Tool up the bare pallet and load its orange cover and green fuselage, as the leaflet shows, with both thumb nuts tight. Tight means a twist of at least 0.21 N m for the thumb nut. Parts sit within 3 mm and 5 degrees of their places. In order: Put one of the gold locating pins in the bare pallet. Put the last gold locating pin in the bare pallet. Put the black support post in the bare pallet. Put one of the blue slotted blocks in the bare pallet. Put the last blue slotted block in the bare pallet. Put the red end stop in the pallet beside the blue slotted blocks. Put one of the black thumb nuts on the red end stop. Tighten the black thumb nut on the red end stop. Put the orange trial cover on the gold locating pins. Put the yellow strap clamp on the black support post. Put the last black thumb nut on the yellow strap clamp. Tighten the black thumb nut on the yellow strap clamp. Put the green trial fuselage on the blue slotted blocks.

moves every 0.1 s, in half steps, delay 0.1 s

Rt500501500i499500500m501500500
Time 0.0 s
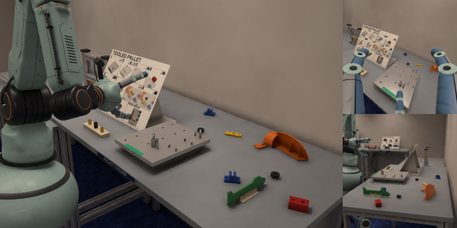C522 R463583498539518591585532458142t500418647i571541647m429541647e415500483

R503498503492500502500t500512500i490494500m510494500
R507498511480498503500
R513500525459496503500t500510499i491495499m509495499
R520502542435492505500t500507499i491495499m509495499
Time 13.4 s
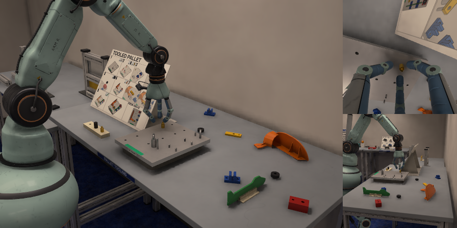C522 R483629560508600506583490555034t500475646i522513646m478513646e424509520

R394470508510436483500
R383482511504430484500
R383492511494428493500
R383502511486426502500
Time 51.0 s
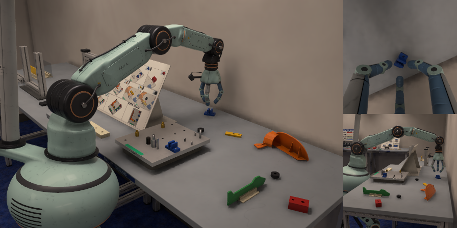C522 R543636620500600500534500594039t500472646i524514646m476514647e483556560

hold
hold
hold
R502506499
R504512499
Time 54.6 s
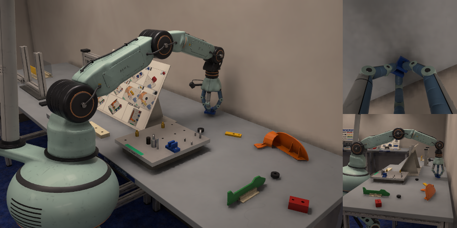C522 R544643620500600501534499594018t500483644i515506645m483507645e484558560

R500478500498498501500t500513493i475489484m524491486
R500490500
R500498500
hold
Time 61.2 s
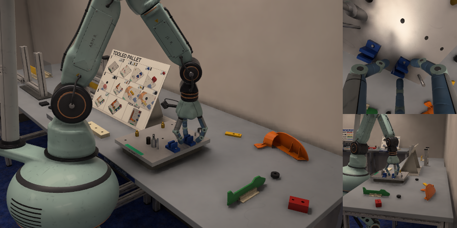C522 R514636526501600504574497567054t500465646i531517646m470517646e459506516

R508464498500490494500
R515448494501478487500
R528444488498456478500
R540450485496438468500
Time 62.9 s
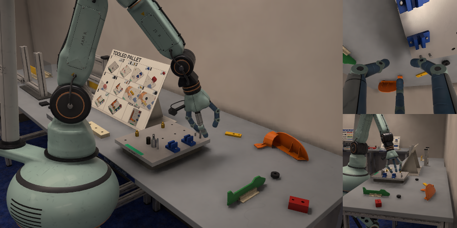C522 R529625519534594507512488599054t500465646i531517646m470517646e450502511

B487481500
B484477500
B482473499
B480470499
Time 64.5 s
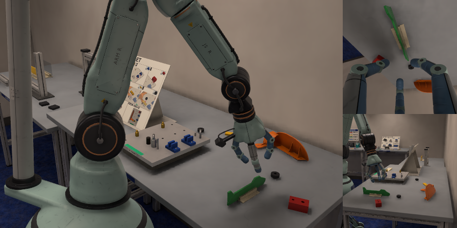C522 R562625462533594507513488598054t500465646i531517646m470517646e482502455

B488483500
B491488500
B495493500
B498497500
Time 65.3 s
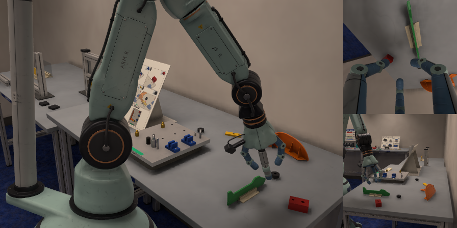C522 R565625456533594507513488598054t500465646i531517646m470517646e486502449

R507498496495490503500
R517496493490478509500
R535496491485458512500
R548500485480438518500
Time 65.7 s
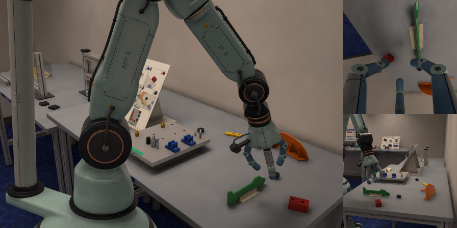C522 R569624455527596506495495600054t500465646i531517646m470517646e490503449

R557510481478424518500
R563520481480414518500
R565530480484410517500
R565538478486410516500
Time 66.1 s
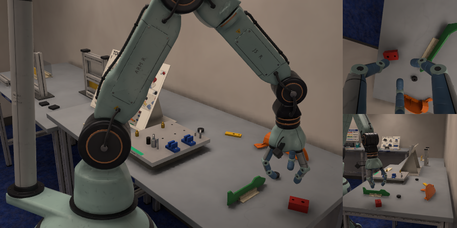C522 R581628451510599503438504578054t500465646i531517646m470517646e508512448

R553542482491426513500
R542542487494440510500
R527534493498462507500
R514522496499480502500
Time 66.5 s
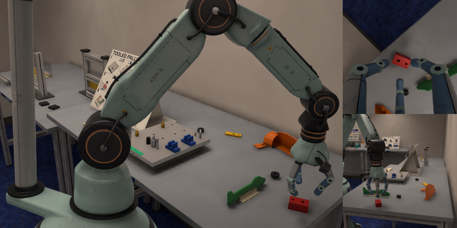C522 R590637448500600500410500543054t500465646i531517646m470517646e522522447

R504510499
hold
R500500500500500500500
hold
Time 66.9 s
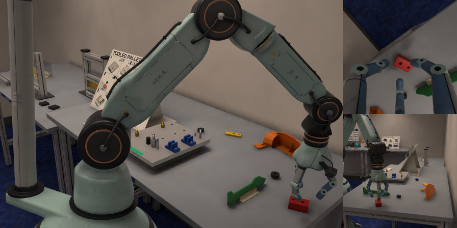C522 R591638447500600500408500540054t500465646i531517646m470517646e523522447

hold
R498506501
R496514501
R493524504500498500500
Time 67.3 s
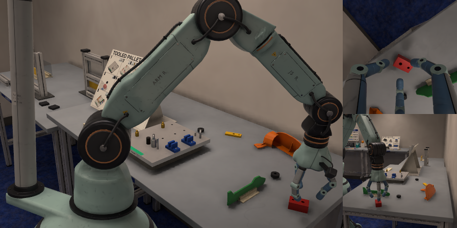C522 R591640448500600500408500540054t500465646i531517646m470517646e523523448

R493532504
R495534503
R498532501
R500524500
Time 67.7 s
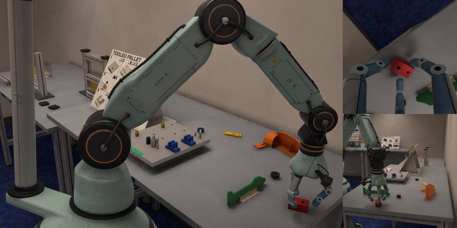C522 R590647448500600500408500539054t500465646i531517646m470517646e526526448

R500514500
R500506500
hold
hold
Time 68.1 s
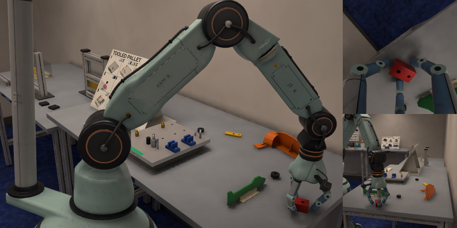C522 R590648448500600500408500539054t500465646i531517646m470517646e527526448

R500500500
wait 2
Rt500511500i490495500m509495500
hold
Rt500504500i496498500m504498500
Rt500505498i492495497m508495497
Rt500512495i484491492m516491493
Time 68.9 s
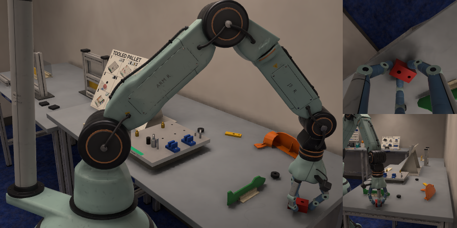C522 R590648448500600500408500539037t500474646i523513646m477513646e527526448

Rt500516493i479488489m521488489
hold
Rt500515493i480489489m520489489
Ri479489489m520489489
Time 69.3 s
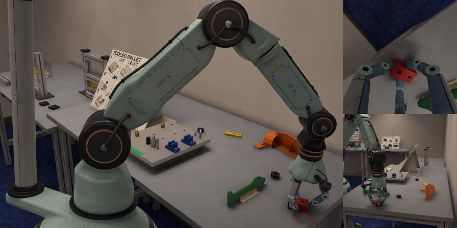C522 R590649448500600500408500539031t500477645i521511645m479511645e527526448

Rm521489489
R500498500t500515493i478489488
R500494500i477488488m522489488
R500486500t500516493i477488487m523489488
R500476500i476488487m524488487
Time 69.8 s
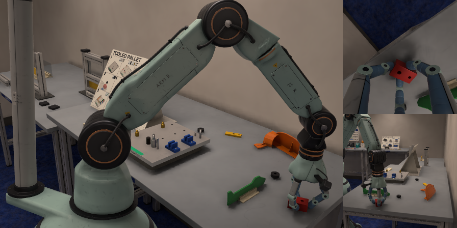C522 R590646448500600500408500539031t500477645i521511645m479511645e526526448

R500470500t500517493
R500470500t500518491i474487485m526487485
R500478500t500519491i473486484m527486484
R500490500
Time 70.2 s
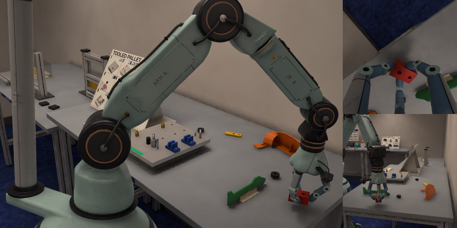C522 R590641448500600500408500539031t500478645i521512645m479511645e523523448

R500496500m527487484
hold
hold
hold
R494490508501502496500
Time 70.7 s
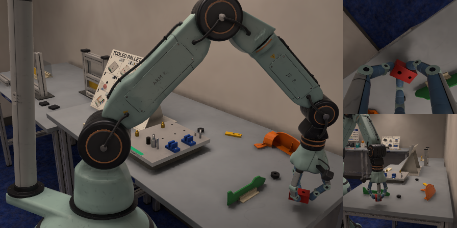C522 R590641448500600500408500539031t500478645i521512645m479512645e523523448

R484478519503502489500
R469464539505506482500
R453454558508508475500
R440452576511510472500
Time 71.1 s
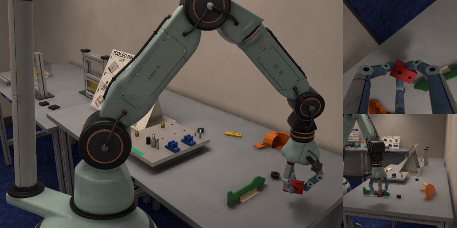C522 R584634456513599503410510543030t500478645i521512645m479512645e511514451

R432454587516512473500
R431460589517512479500
R431466591519512485500
R430470593518512491500
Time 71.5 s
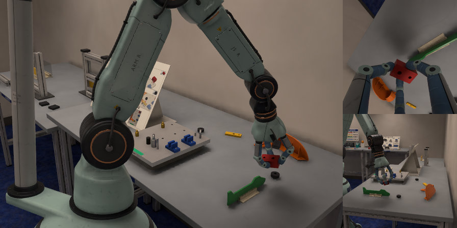C522 R570625476531594513418520553030t500478645i521512645m479512645e491505453

R430474593518512497500i472487484m528487484
R430478595516512504500
R430480595513510511500
R430484595510510516500
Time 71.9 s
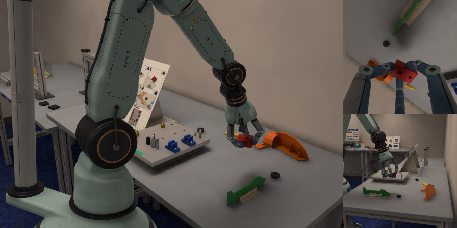C522 R555620496532593520423513562030t500479645i521512645m479512645e480502454

R431488597506512521500
R431494599500512525500
R432500601495512526500
R435508596487512528500
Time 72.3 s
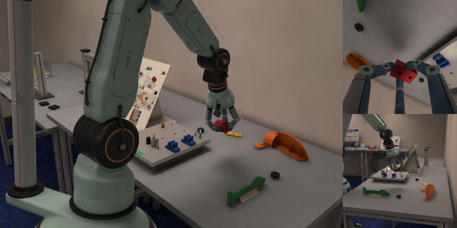C522 R539619517518597519428500569030t500479645i521512645m479512645e480503459

R438518591481512528500
R450528576480510524500
R464532557484508519500
R478528533491504513500
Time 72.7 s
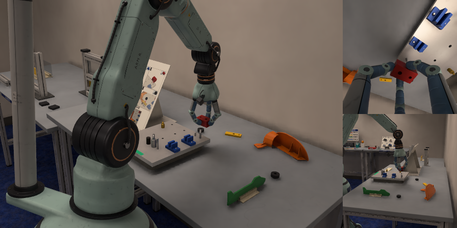C522 R528624534503600504434498575030t500479644i521512645m479512645e486510473

R492520515496502507500t500517491i471488483m528488483
R499510502
R500504500
hold
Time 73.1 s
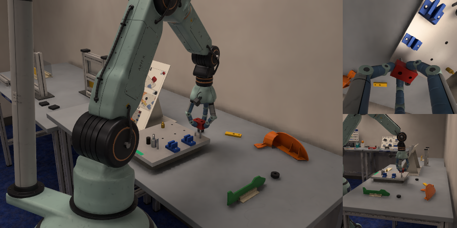C522 R526627535499600502434498575030t500479644i521512645m479512645e488513476

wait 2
R500502500
R498504501
R496508499
R496508499501500502500
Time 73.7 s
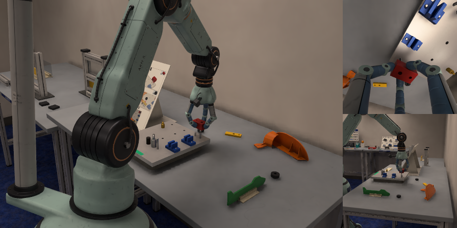C522 R526628535499600502434498575030t500479644i521512645m479512645e488513477

R498510501
R500512500t500516493m529488483
R500514500
R500516500
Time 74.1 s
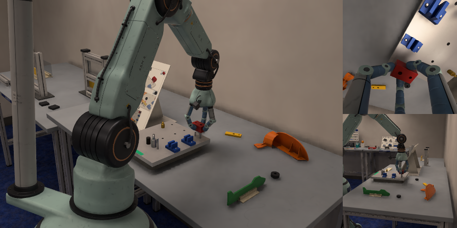C522 R526631535498600503435497576030t500479644i521512645m479512645e489514478

R500518500
R500520500
R500520500
R500520500
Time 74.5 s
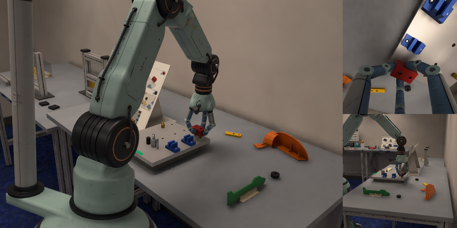C522 R526635535498600503435497576030t500479645i521512645m479512645e490515480

R500518500i470488482
R502514499
R502508499
hold
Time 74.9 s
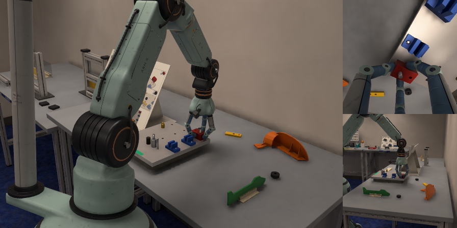C522 R526638535499600503434497575030t500480645i521512645m479512645e491516481

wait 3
R500504500t500508497i483494493m516494493
Rt500499500i499500500m501500500
Rt500498500i502501500m498501500
Rt500496500i503502500m497502500
Rt500496500i503502500m497502500
R500500500
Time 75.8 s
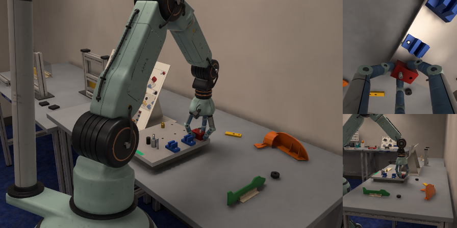C522 R526638535498600503434497575037t500476645i524514645m476514645e491517481

Rt500497500
Rt500496501i501501501m499501501
Rt500496502i502501501m498501501
Rt500496502
